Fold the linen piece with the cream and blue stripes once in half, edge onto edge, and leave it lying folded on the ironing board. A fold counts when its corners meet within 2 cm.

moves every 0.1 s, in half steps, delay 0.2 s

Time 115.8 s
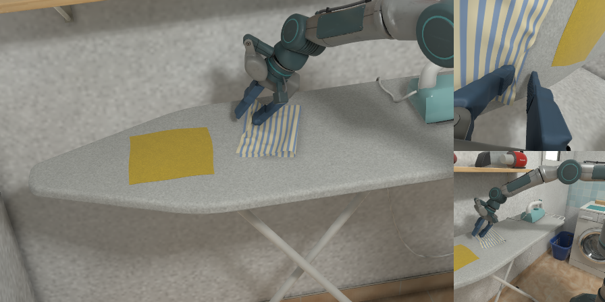C536 R493711579444581516418443501028e587624500

R490488510509498514500
R494496508507498514500
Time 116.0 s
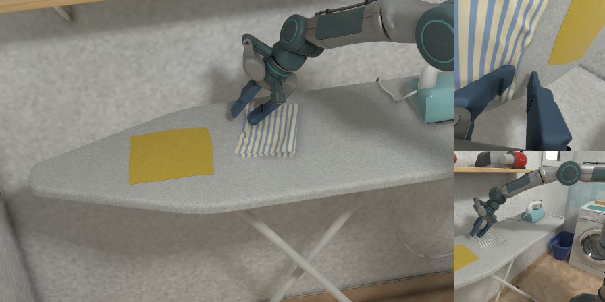C536 R491710580440578517420440499028e587626500

R496500504503498512500
R500490500502500504500
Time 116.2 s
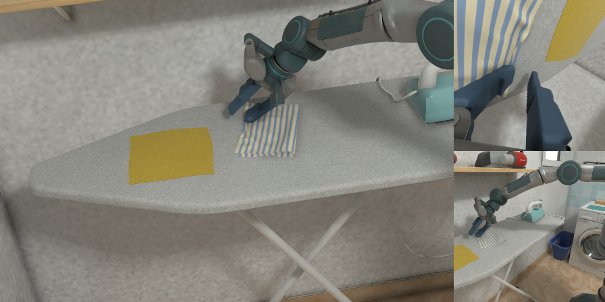C536 R490709581436575519423436497028e588625500

R502480498500502494500
R502480498
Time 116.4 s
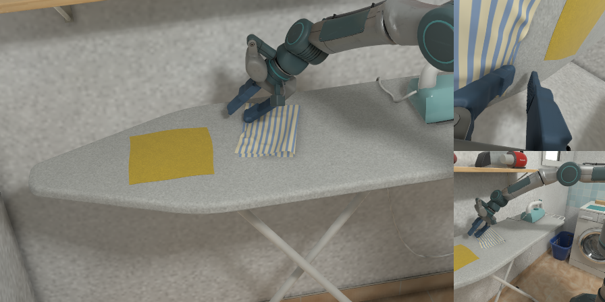C536 R489710582434572519426433496027e588626501

R504488496
hold
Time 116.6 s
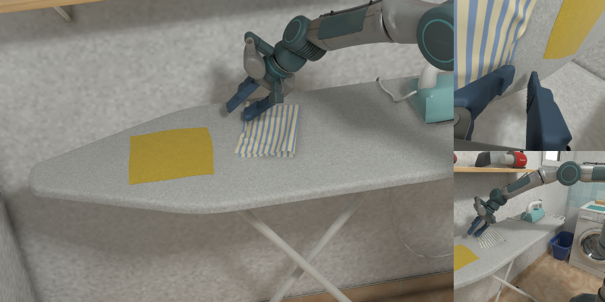C536 R489708582436574520424435497028e588626500

R504494496500500500500
hold
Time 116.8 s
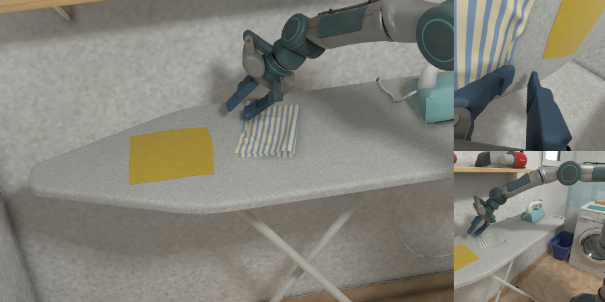C536 R489707582436574520424435497028e588625500

hold
hold
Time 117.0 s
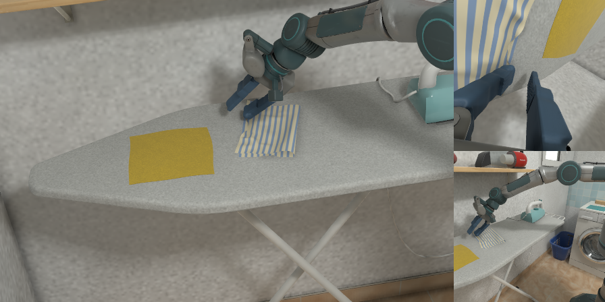C536 R489707582436574520424435497028e588625500

hold
R504496494
R506494492
hold
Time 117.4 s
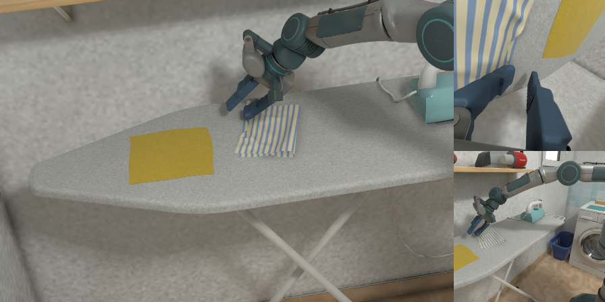C536 R489707582436574520424435497028e588626500

hold
hold
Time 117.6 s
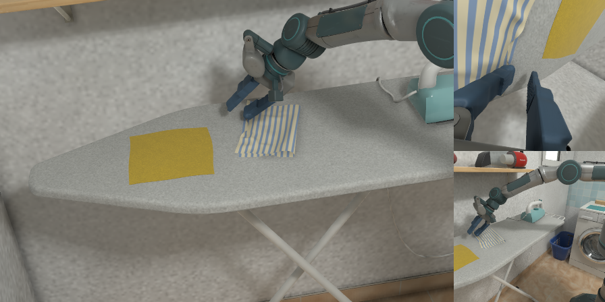C536 R489707582436574520424435497028e587625500

hold
R517500481492500496500
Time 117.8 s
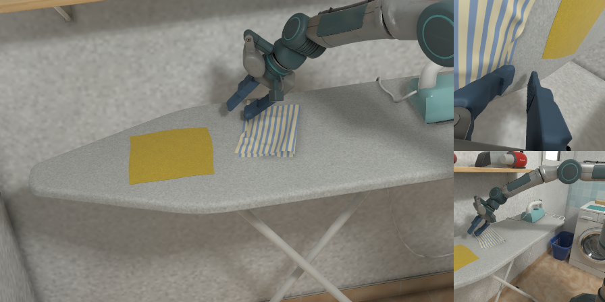C536 R489707582436574520424435497028e588624500

R527504467482502491500
R530506465478502489500
R523512467481500487500
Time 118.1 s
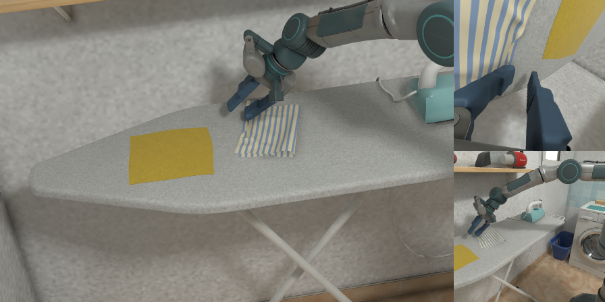C536 R490708581437576518423436498028e588623500

R513514477488500491500
R503510486
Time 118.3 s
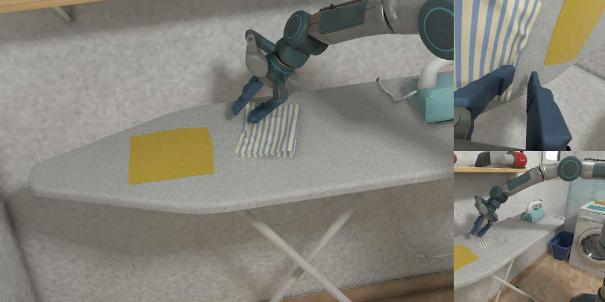C536 R492708578439578514421439502028e588621500

R494504490502500500500
R488498489506500500500
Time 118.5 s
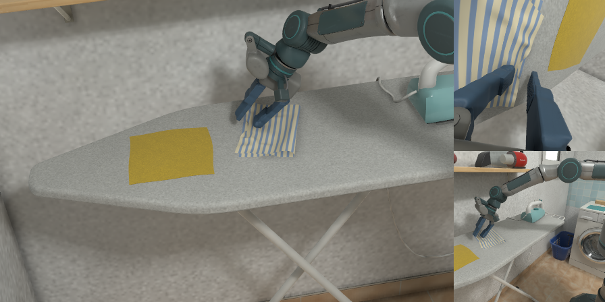C536 R494710575443582509418443506028e588623500

R485494487506500498500
R484492489504500500500
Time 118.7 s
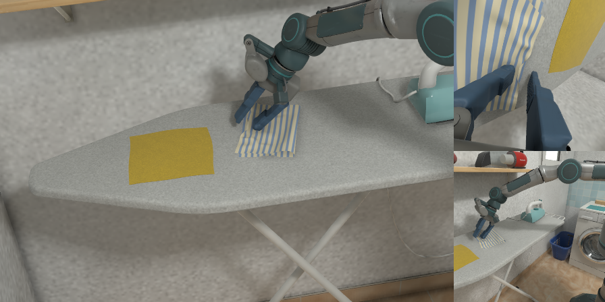C536 R493711574443582509418443506028e587623500

R486490489498500506500
R490492492495500512500
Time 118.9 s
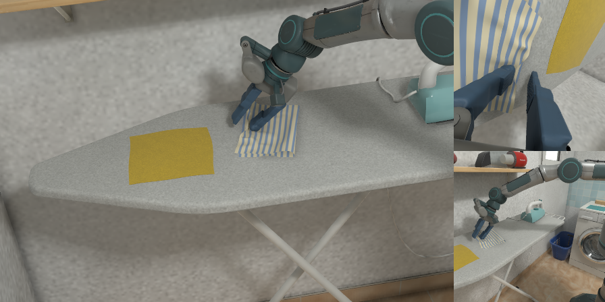C536 R492711573444582511418443505028e586623499

R490496492500498510500
R492498492504498504500
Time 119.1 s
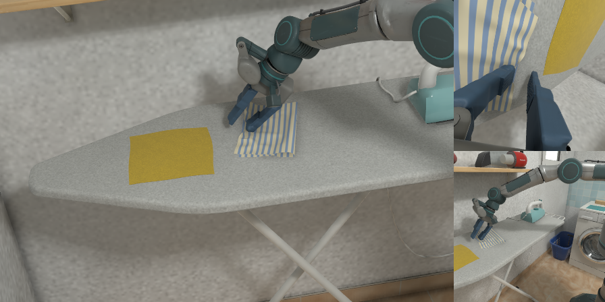C536 R490711572443581511419442505028e585623498

R498488492502500502500
R504478494496500502500
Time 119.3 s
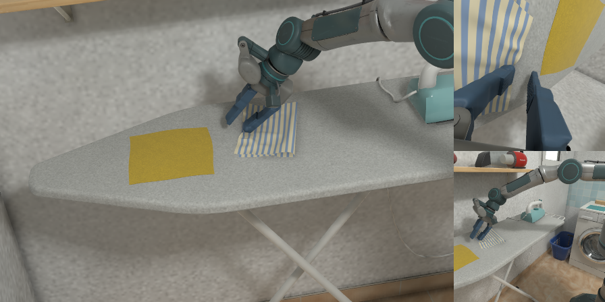C536 R488711572440579510421439505028e586624499

R506478496
R506490496498500500500
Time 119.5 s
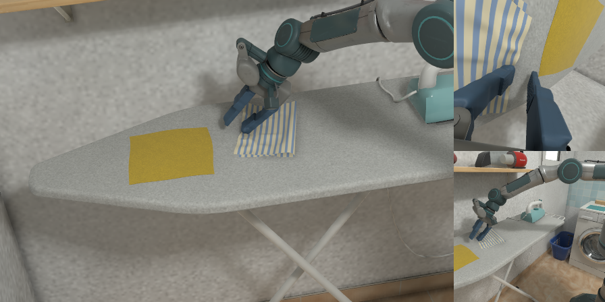C536 R487710571439579510421439505028e585623498

hold
hold
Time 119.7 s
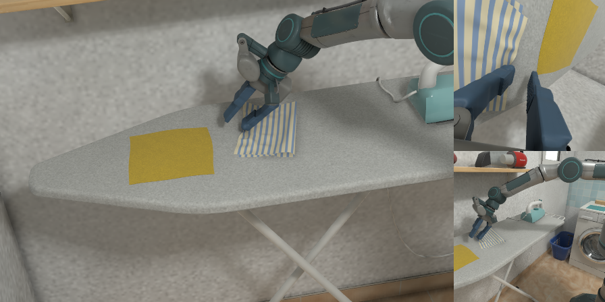C536 R488708572439579509421438506028e586622499

hold
hold
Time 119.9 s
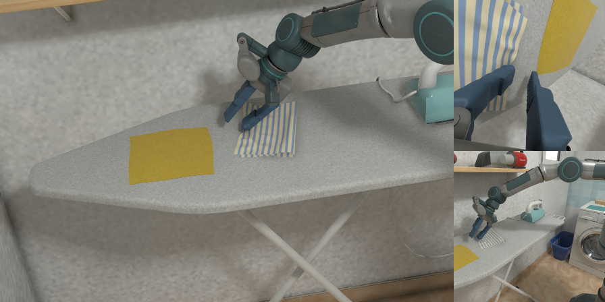C536 R488708571439579509421439506028e586622498

R504496498
hold
R504496498
hold
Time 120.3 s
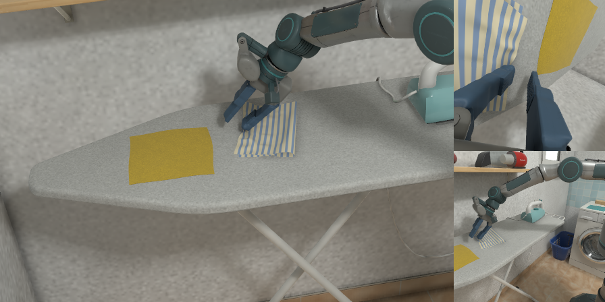C536 R488708571439579509421439506028e586622498

hold
R505478480499502488508
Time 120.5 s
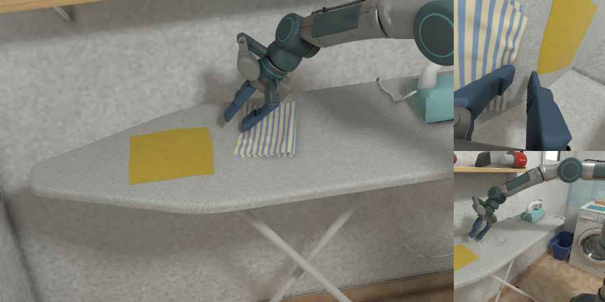C536 R488708572439579509421439506028e586622499

R508458462497502478520
R508440444493500472500
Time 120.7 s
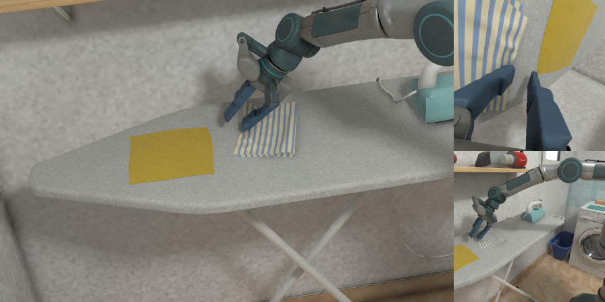C536 R488708572440579509421439506028e586622499

R513440433489500471528
R513442427491500472500
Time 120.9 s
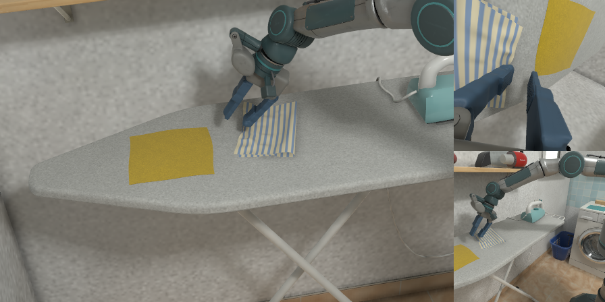C536 R488703567447585508416447507038e584617497

R513446425495500472504
R515456435497500476500
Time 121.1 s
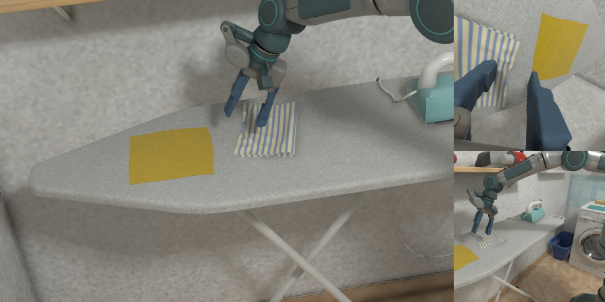C536 R489697560456590505411456509058e582610494

R514468449497500482500
R509482470499500488500
